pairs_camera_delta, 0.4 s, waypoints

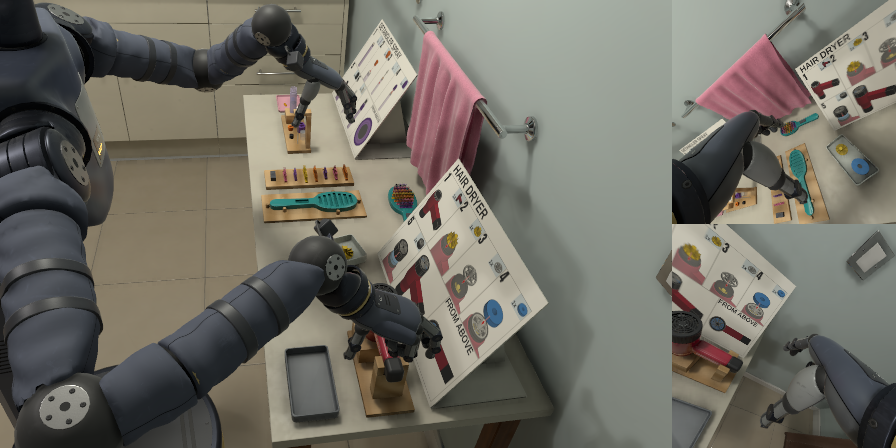R 79 186 840, 0 78 63, 99 -6 8, 96, tips 15 -12 123, 24 105 124, 6 106 125, -10 40 66, -22 39 59. L -25 -216 1173, -6 77 63, -95 14 -27, 96, tips 15 12 123, 21 -106 124, 4 -106 125, -13 -107 122, -28 -104 102. Base. Camera 909, 6 -77 -63

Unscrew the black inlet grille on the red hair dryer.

R: position x=+0 y=-120 z=+99 rotation rx=+0.7 ry=-7.2 rz=-1.5 thumb thumb_x=+0 thumb_y=+0 thumb_z=+0 index index_x=-1 index_y=+0 index_z=+0 ring ring_x=+0 ring_y=+0 ring_z=+0 little little_x=+0 little_y=+0 little_z=+0 | L: position x=+0 y=+0 z=+0 | base forward=+0 left=+0 turn_left=+0.0
